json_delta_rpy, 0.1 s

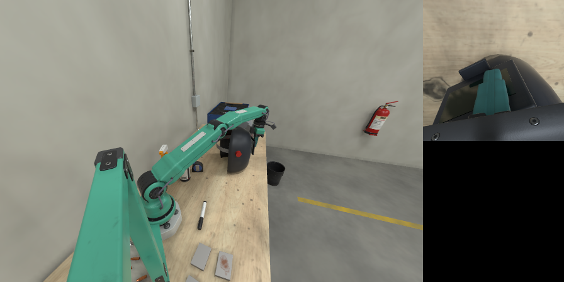R 619 126 167, -9 -2 -100, -49 -87 6, 0. Camera 22 -439 614, 40 78 -48, 89 -46 0

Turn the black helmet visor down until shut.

{"arm": {"position": {"x": -0.5, "y": 0.4, "z": -0.7}}}
